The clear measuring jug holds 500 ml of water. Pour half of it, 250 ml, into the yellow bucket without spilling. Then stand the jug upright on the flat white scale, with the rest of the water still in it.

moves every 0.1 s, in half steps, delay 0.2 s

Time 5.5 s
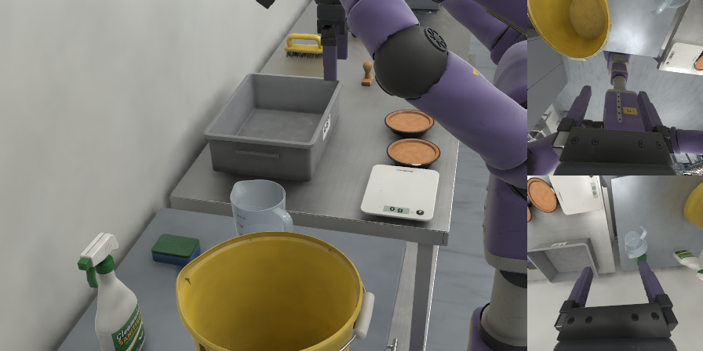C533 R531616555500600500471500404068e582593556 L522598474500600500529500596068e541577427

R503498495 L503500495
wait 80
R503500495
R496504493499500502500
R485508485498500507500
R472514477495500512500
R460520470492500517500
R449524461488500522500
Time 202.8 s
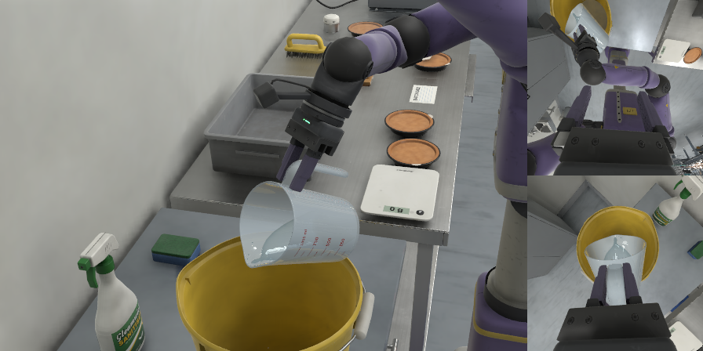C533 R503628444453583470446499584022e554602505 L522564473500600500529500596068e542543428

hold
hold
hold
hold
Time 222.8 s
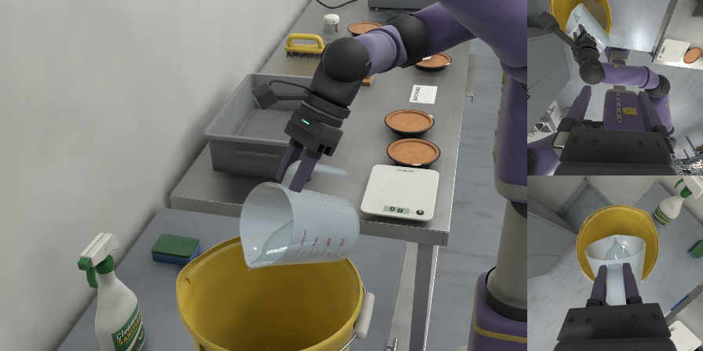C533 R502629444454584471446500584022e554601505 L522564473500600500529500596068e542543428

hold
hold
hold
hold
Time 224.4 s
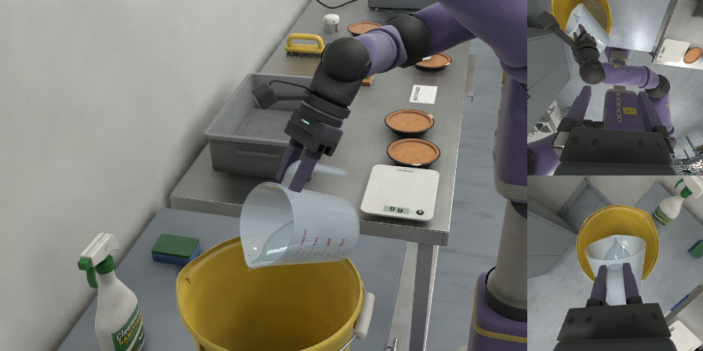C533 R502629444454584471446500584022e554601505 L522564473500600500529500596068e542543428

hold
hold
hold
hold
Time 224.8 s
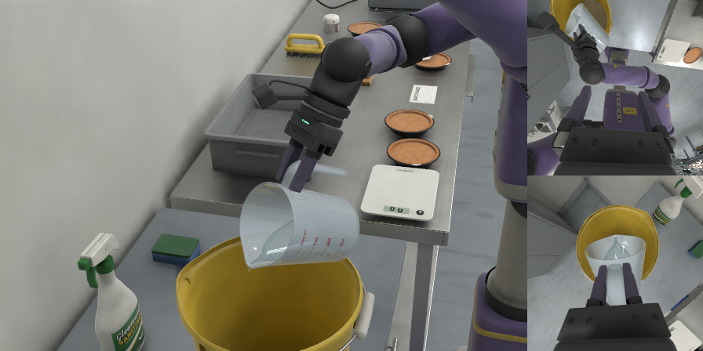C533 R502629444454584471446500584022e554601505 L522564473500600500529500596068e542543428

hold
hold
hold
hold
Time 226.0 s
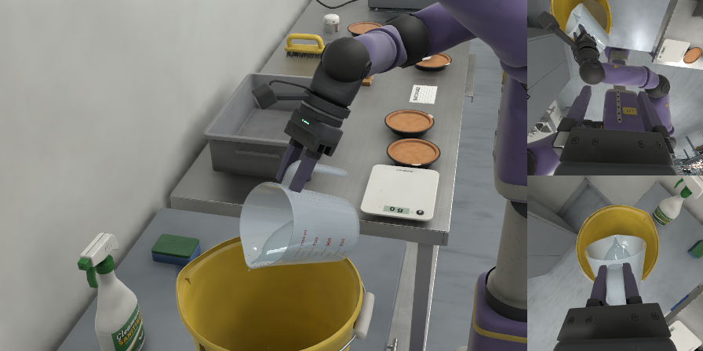C533 R502629444454584471446500584022e554601505 L522564473500600500529500596068e542543428

hold
hold
hold
hold
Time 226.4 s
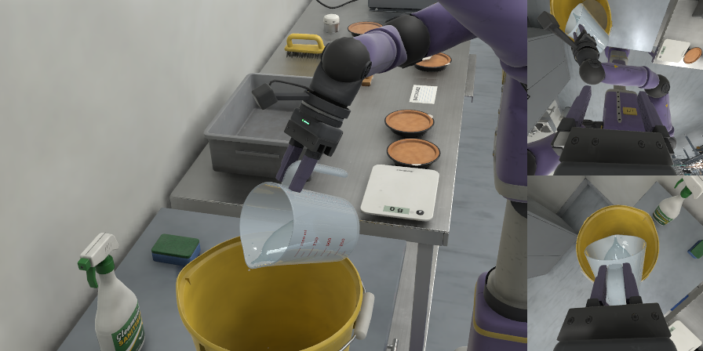C533 R502629444454584471446500584022e554601505 L522564473500600500529500596068e542543428

hold
hold
hold
hold
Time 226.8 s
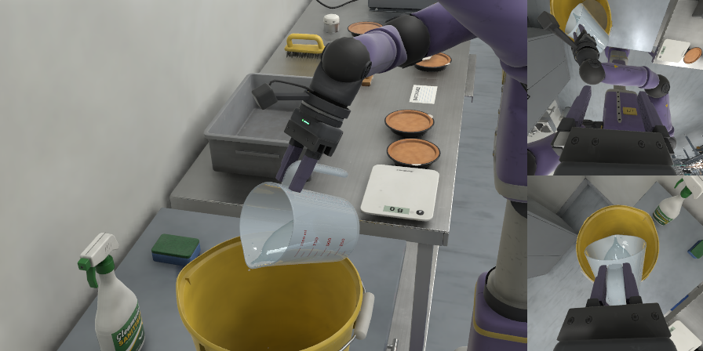C533 R502629444454584471446500584022e554601505 L522564473500600500529500596068e542543428

hold
hold
hold
hold
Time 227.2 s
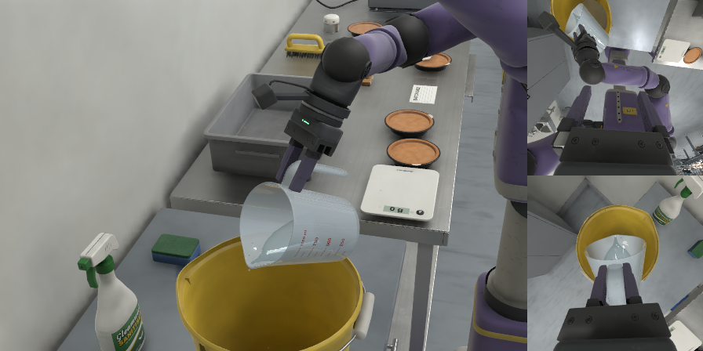C533 R502629444454584471446500584022e554601505 L522564473500600500529500596068e542543428

hold
hold
hold
hold
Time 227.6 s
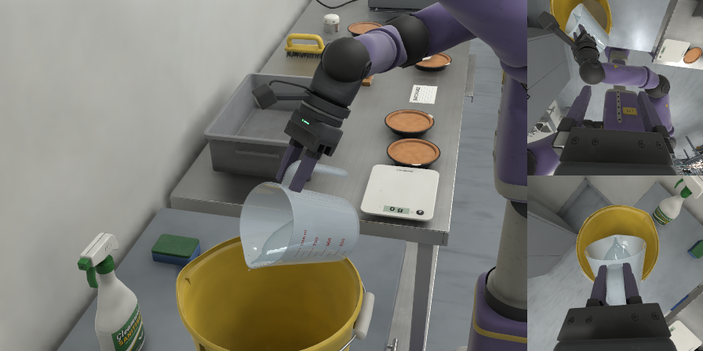C533 R502629444454584471446500584022e554601505 L522564473500600500529500596068e542543428

hold
hold
hold
hold
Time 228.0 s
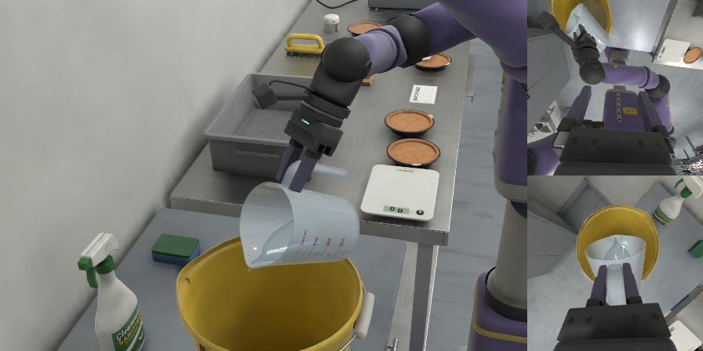C533 R502629444454584471446500584022e554601505 L522564473500600500529500596068e542543428

hold
hold
hold
hold
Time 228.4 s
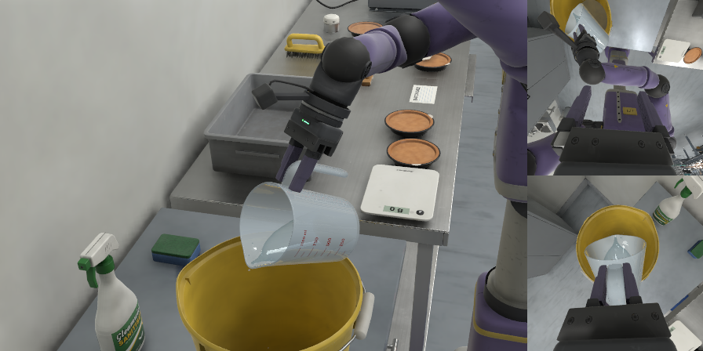C533 R502629444454584471446500584022e554601505 L522564473500600500529500596068e542543428

hold
hold
hold
hold
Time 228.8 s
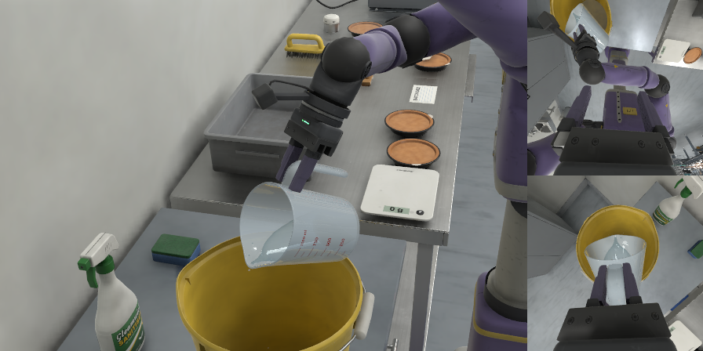C533 R502629444454584471446500584022e554601505 L522564473500600500529500596068e542543428

hold
hold
hold
hold
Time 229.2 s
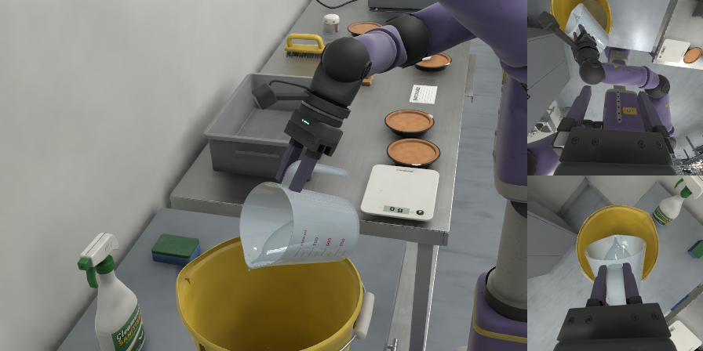C533 R502629444454584471446500584022e554601505 L522564473500600500529500596068e542543428

hold
hold
hold
hold
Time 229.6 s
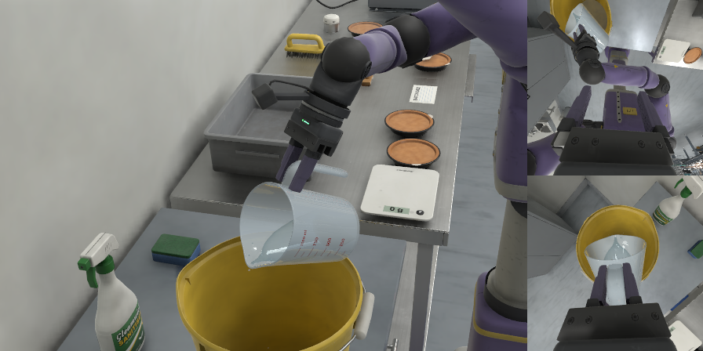C533 R502629444454584471446500584022e554601505 L522564473500600500529500596068e542543428

hold
hold
hold
hold
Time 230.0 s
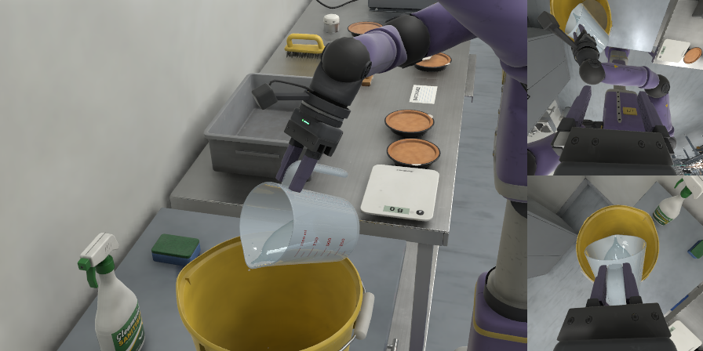C533 R502629444454584471446500584022e554601505 L522564473500600500529500596068e542543428

hold
hold
hold
hold
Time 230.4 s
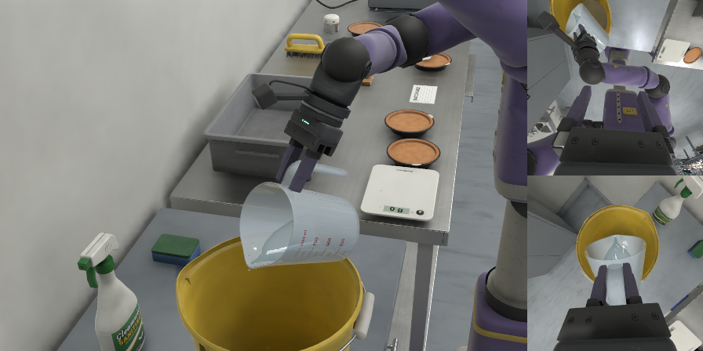C533 R502629444454584471446500584022e554601505 L522564473500600500529500596068e542543428

hold
hold
hold
hold
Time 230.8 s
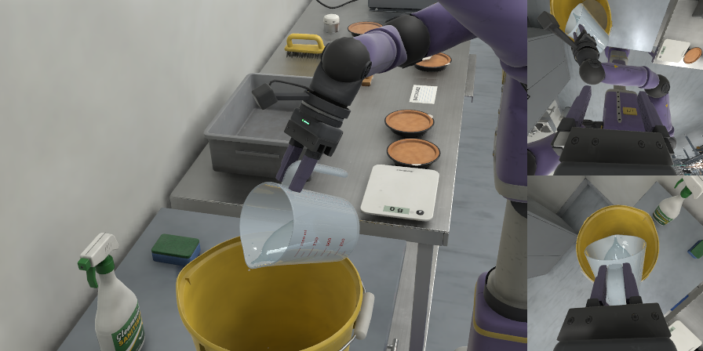C533 R502629444454584471446500584022e554601505 L522564473500600500529500596068e542543428

hold
hold
hold
hold
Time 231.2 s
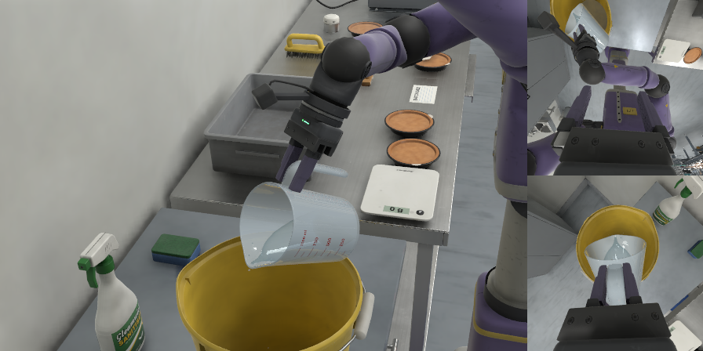C533 R502629444454584471446500584022e554601505 L522564473500600500529500596068e542543428

hold
hold
hold
hold
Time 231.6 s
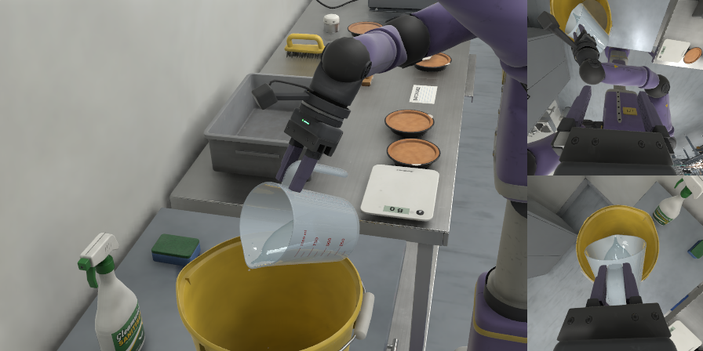C533 R502629444454584471446500584022e554601505 L522564473500600500529500596068e542543428

hold
hold
hold
hold
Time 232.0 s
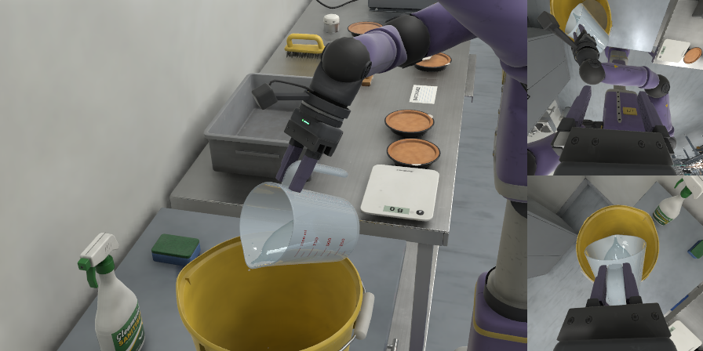C533 R502629444454584471446500584022e554601505 L522564473500600500529500596068e542543428

hold
hold
hold
hold
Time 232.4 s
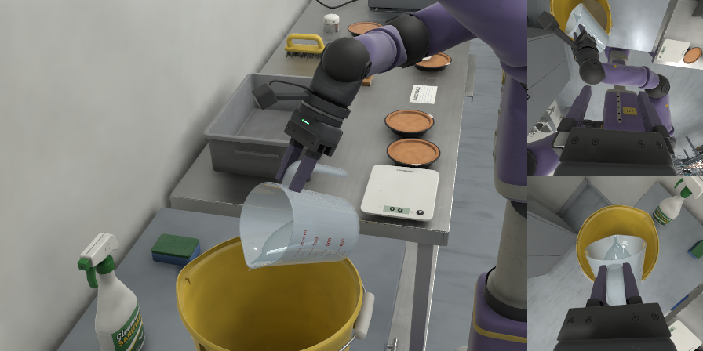C533 R502629444454584471446500584022e554601505 L522564473500600500529500596068e542543428

hold
hold
hold
hold
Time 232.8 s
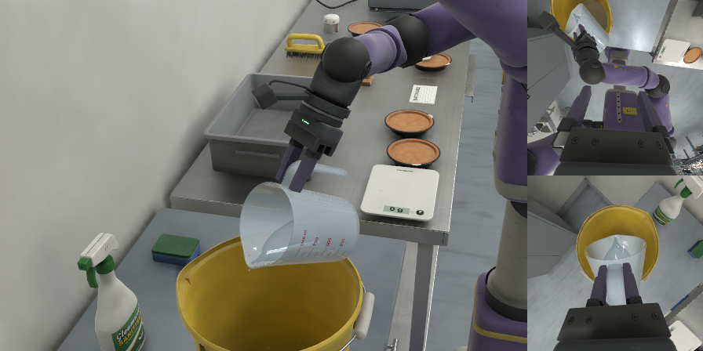C533 R502629444454584471446500584022e554601505 L522564473500600500529500596068e542543428

hold
hold
hold
hold
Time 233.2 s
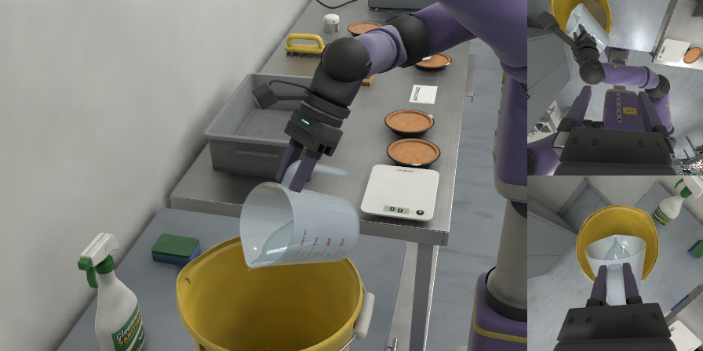C533 R502629444454584471446500584022e554601505 L522564473500600500529500596068e542543428

hold
hold
hold
hold
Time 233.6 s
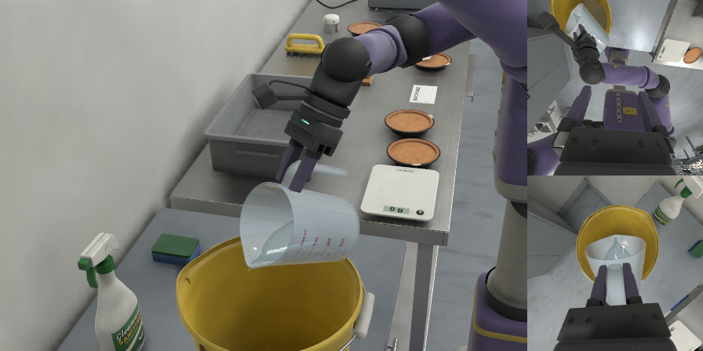C533 R502629444454584471446500584022e554601505 L522564473500600500529500596068e542543428

hold
hold
hold
hold
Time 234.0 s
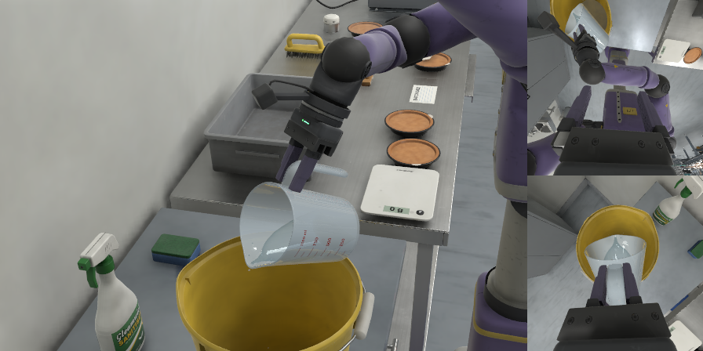C533 R502629444454584471446500584022e554601505 L522564473500600500529500596068e542543428

hold
hold
hold
hold
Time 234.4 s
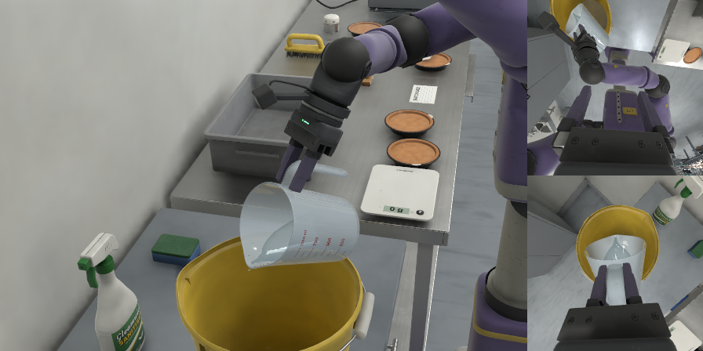C533 R502629444454584471446500584022e554601505 L522564473500600500529500596068e542543428

hold
hold
hold
hold
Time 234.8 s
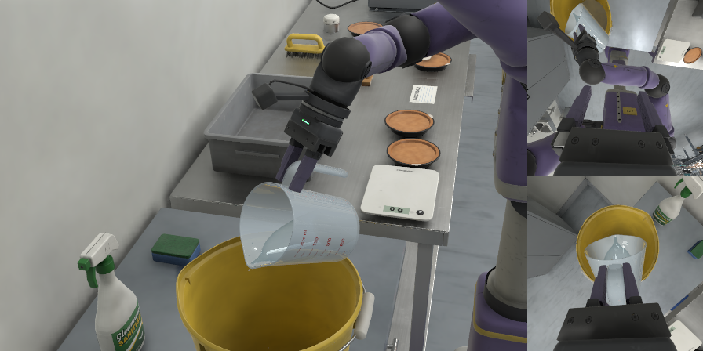C533 R502629444454584471446500584022e554601505 L522564473500600500529500596068e542543428

hold
hold
hold
hold
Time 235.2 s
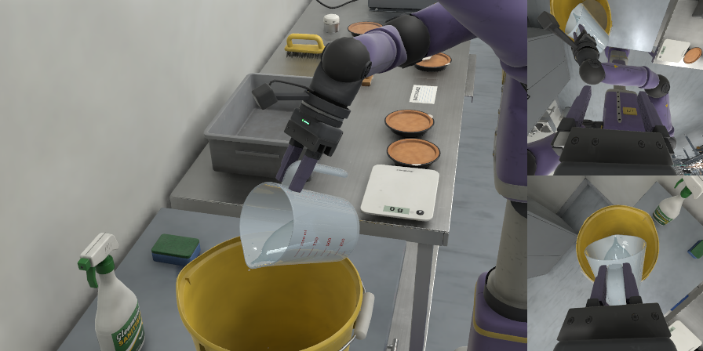C533 R502629444454584471446500584022e554601505 L522564473500600500529500596068e542543428

hold
hold
hold
hold
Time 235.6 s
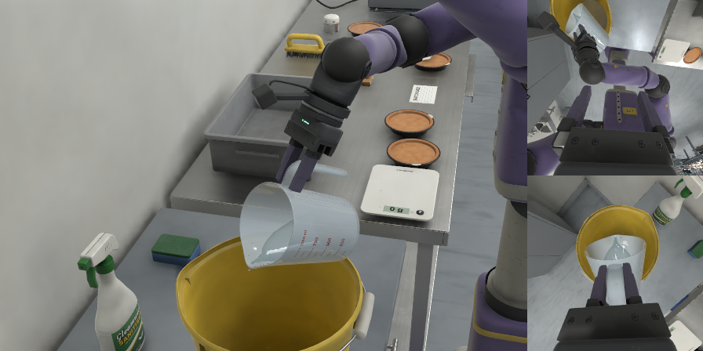C533 R502629444454584471446500584022e554601505 L522564473500600500529500596068e542543428

hold
hold
hold
hold
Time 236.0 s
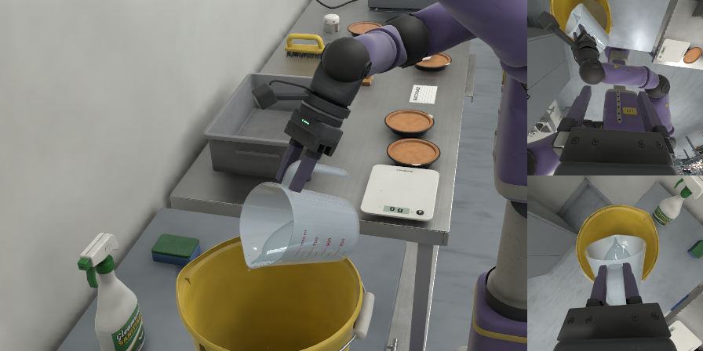C533 R502629444454584471446500584022e554601505 L522564473500600500529500596068e542543428

hold
hold
hold
hold
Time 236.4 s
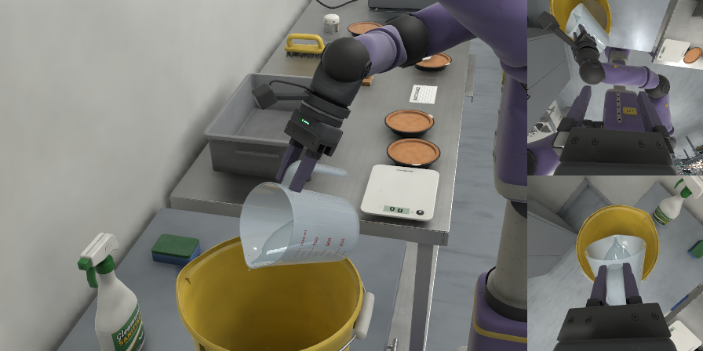C533 R502629444454584471446500584022e554601505 L522564473500600500529500596068e542543428

hold
hold
hold
hold
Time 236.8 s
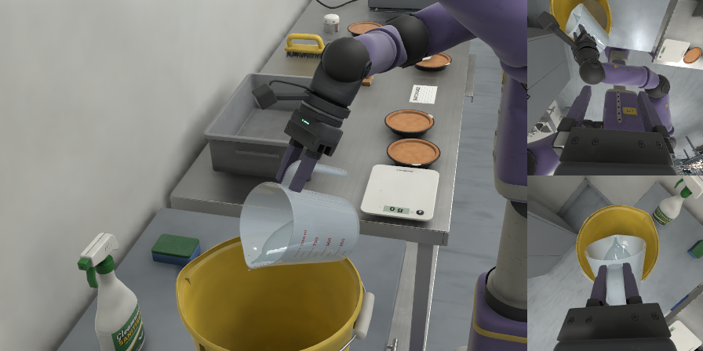C533 R502629444454584471446500584022e554601505 L522564473500600500529500596068e542543428

hold
hold
hold
hold
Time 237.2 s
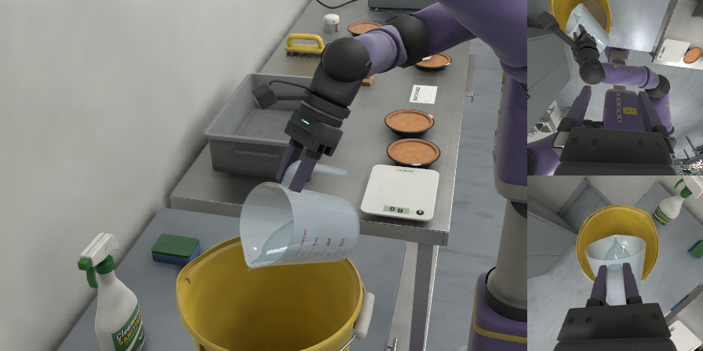C533 R502629444454584471446500584022e554601505 L522564473500600500529500596068e542543428

hold
hold
hold
hold
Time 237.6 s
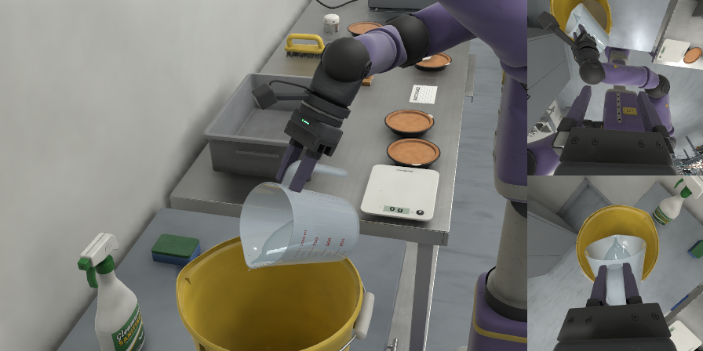C533 R502629444454584471446500584022e554601505 L522564473500600500529500596068e542543428

hold
hold
hold
hold
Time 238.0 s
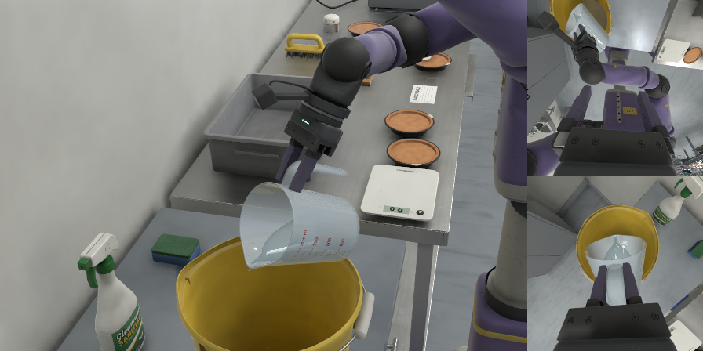C533 R502629444454584471446500584022e554601505 L522564473500600500529500596068e542543428

hold
hold
hold
hold
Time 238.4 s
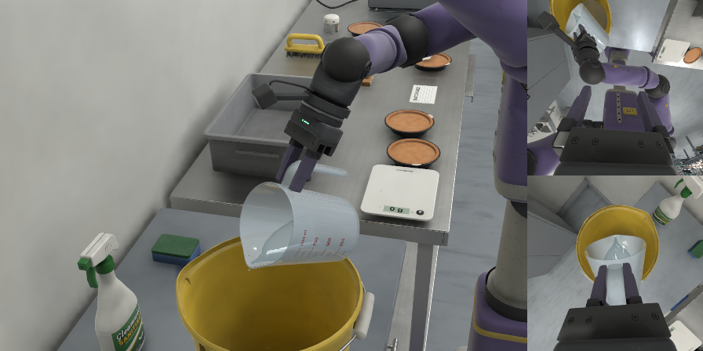C533 R502629444454584471446500584022e554601505 L522564473500600500529500596068e542543428

hold
hold
hold
hold
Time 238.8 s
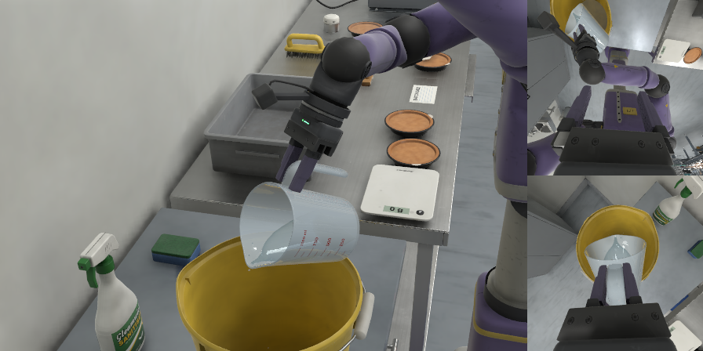C533 R502629444454584471446500584022e554601505 L522564473500600500529500596068e542543428

hold
hold
hold
hold
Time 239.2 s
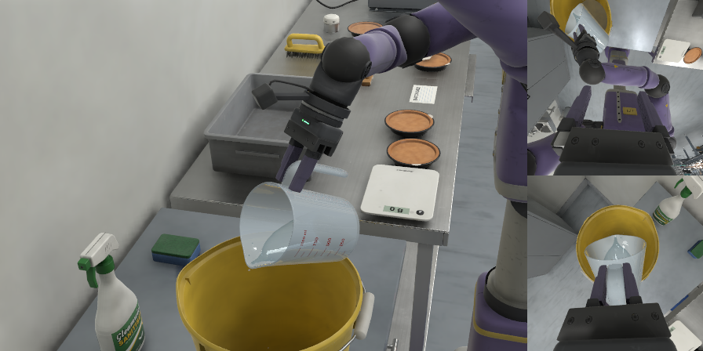C533 R502629444454584471446500584022e554601505 L522564473500600500529500596068e542543428

hold
hold
hold
hold
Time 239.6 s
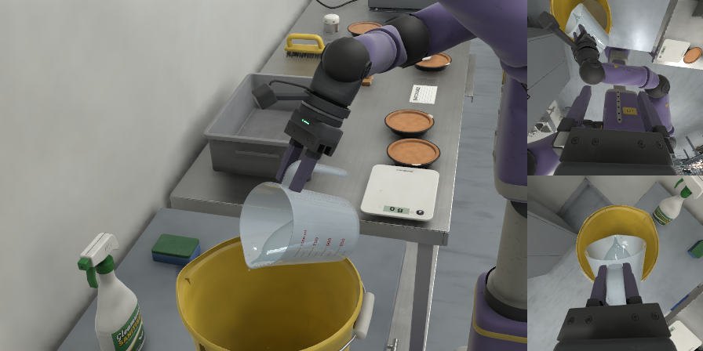C533 R502629444454584471446500584022e554601505 L522564473500600500529500596068e542543428

hold
hold
hold
hold
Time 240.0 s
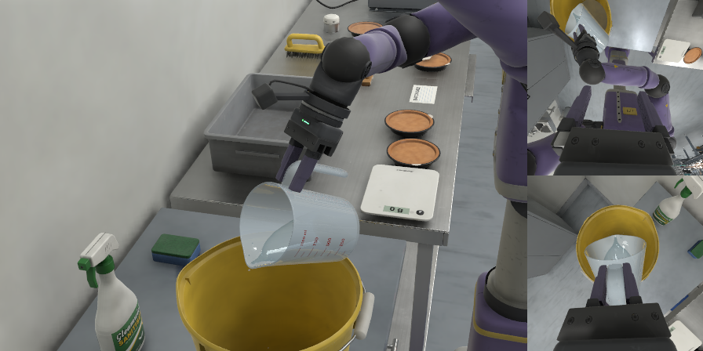C533 R502629444454584471446500584022e554601505 L522564473500600500529500596068e542543428

hold
hold
hold
hold
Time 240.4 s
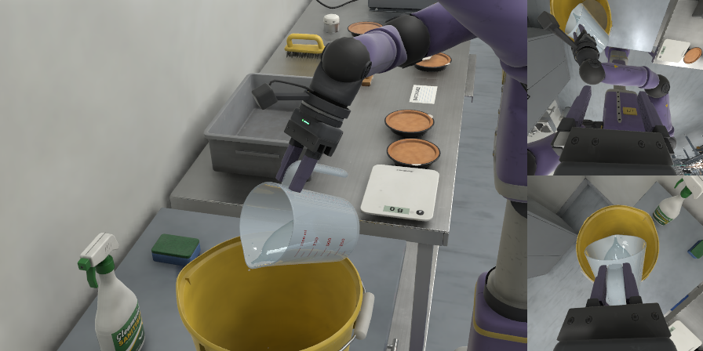C533 R502629444454584471446500584022e554601505 L522564473500600500529500596068e542543428

hold
hold
hold
hold
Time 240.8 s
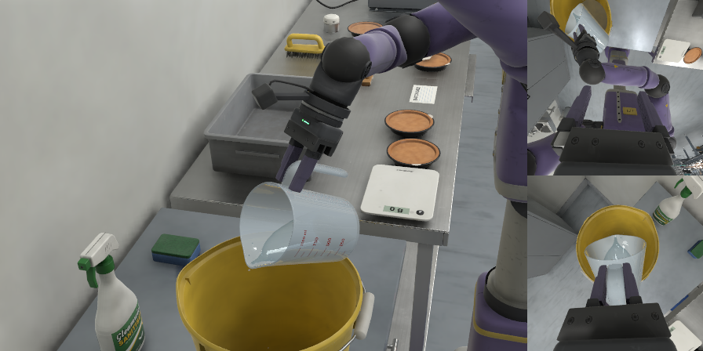C533 R502629444454584471446500584022e554601505 L522564473500600500529500596068e542543428

hold
hold
hold
hold
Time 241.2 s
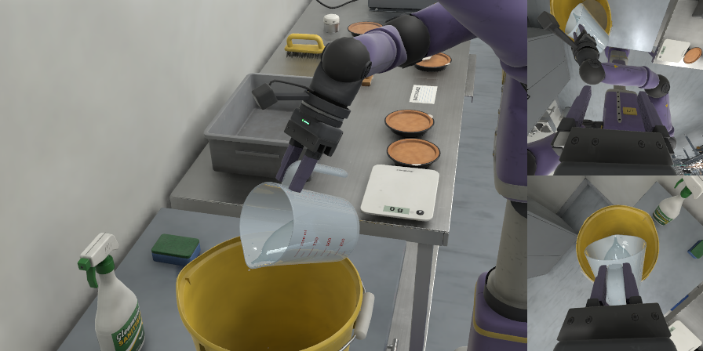C533 R502629444454584471446500584022e554601505 L522564473500600500529500596068e542543428

hold
hold
hold
hold
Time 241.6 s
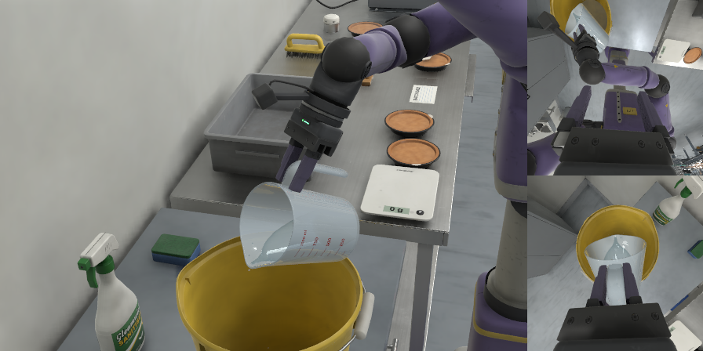C533 R502629444454584471446500584022e554601505 L522564473500600500529500596068e542543428

hold
hold
hold
hold
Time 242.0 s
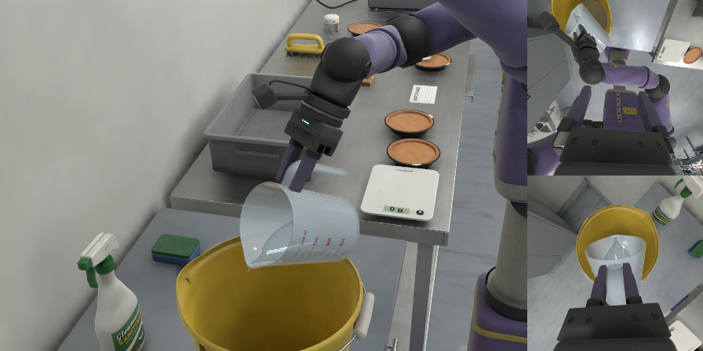C533 R502629444454584471446500584022e554601505 L522564473500600500529500596068e542543428

hold
hold
hold
hold
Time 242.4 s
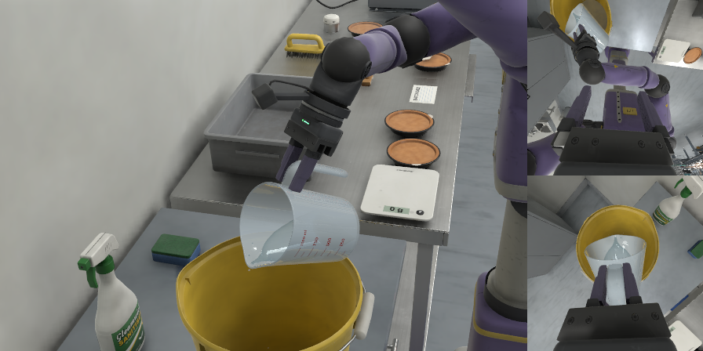C533 R502629444454584471446500584022e554601505 L522564473500600500529500596068e542543428

hold
hold
hold
hold
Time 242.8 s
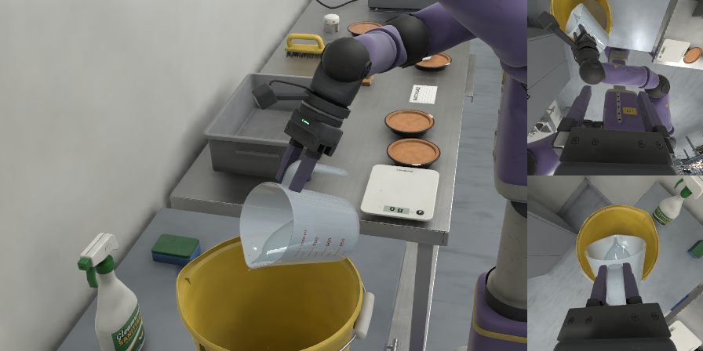C533 R502629444454584471446500584022e554601505 L522564473500600500529500596068e542543428

hold
hold
hold
hold
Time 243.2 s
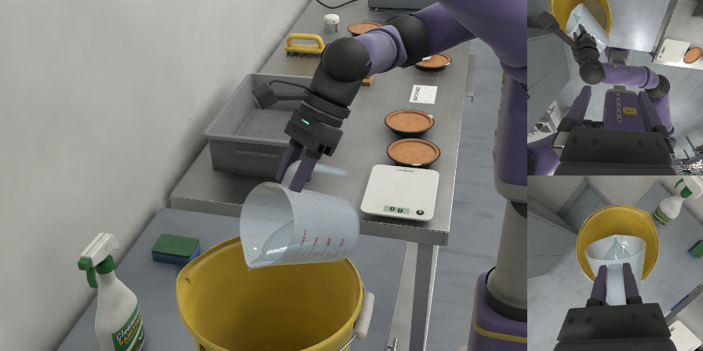C533 R502629444454584471446500584022e554601505 L522564473500600500529500596068e542543428

hold
hold
hold
hold
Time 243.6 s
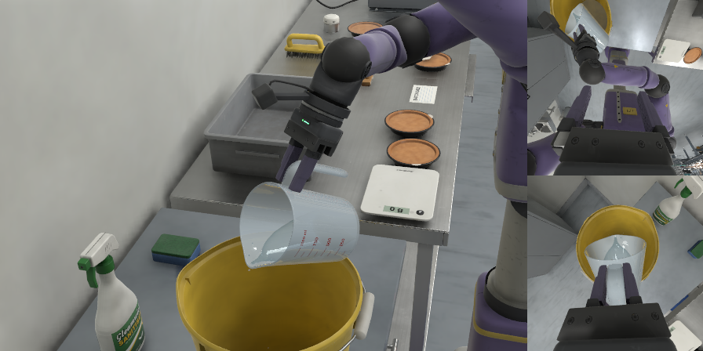C533 R502629444454584471446500584022e554601505 L522564473500600500529500596068e542543428

hold
hold
hold
hold
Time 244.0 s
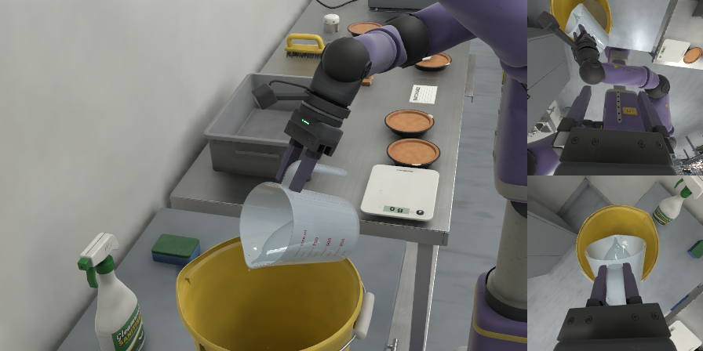C533 R502629444454584471446500584022e554601505 L522564473500600500529500596068e542543428

hold
hold
hold
hold
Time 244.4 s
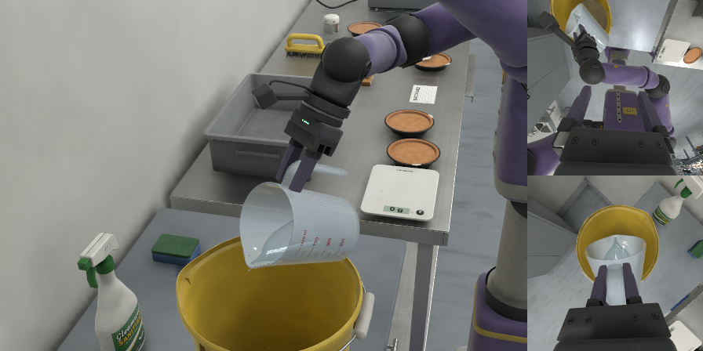C533 R502629444454584471446500584022e554601505 L522564473500600500529500596068e542543428

hold
hold
hold
hold
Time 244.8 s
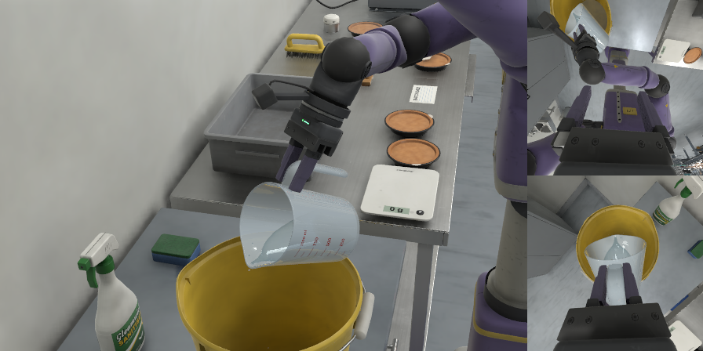C533 R502629444454584471446500584022e554601505 L522564473500600500529500596068e542543428

hold
hold
hold
hold
